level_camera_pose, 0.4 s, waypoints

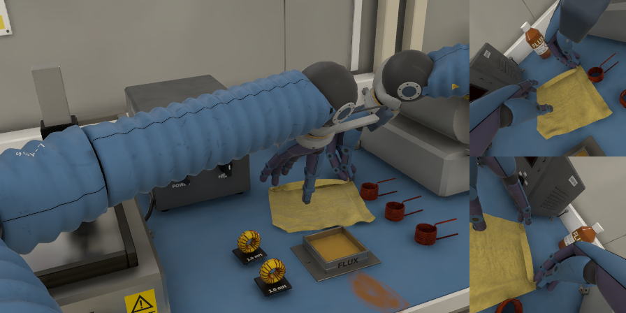R 199 442 832, 0 100 1, -71 -1 70, 0, tips 12 35 143, 24 41 142, 6 45 143, -11 42 138. L 111 426 687, 11 99 -11, 38 -15 -91, 71, tips 21 -75 136, 27 -160 111, 4 -161 126, -18 -163 113. Camera 463, -2 43 90, 100 5 0
R550611458500600501429499570000t500500500i500500500m500500500r500500500 L528606422511599489538485409071t500500500i500500500m500500500r500500500

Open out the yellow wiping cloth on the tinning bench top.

R550611458500600501429499571000t505526496i495488493m499492496 L531607420514598486546481413074t500501500m500495498
